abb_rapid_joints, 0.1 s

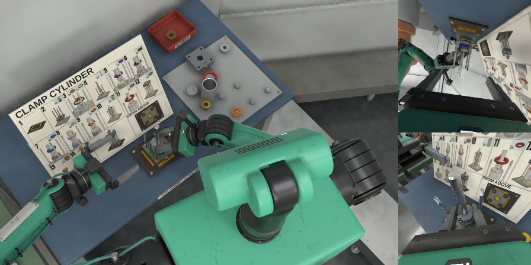R joints 9 24 -43 116 -148 50 -9, 480 14 76, 45 69 -57, 84 -55 0, 36. L joints 44 63 -84 113 -5 21 54, 464 134 138, 26 -94 -21, 96 26 0, 110. Torso joints 767. Base. Camera -90 230 1436, 36 -22 -91, -46 -89 4
T_ROB_R: MoveAbsJ [9.5,24.3,-43.2,116.3,-147.6,49.8,-8.7], vmax, fine, tool0;
T_ROB_R: g_MoveTo 36.2;
T_ROB_L: MoveAbsJ [43.8,63.4,-84.2,113.2,-4.8,21.1,54.3], vmax, fine, tool0;
T_ROB_L: g_MoveTo 109.5;
Set_torso [766.7];
Set_base [0.0,0.0,0.0];

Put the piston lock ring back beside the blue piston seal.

T_ROB_R: MoveAbsJ [9.5,24.4,-43.1,116.6,-147.6,50.0,-8.6], vmax, fine, tool0;
T_ROB_R: g_MoveTo 0.0;
Set_base [0.0,0.2,0.0];
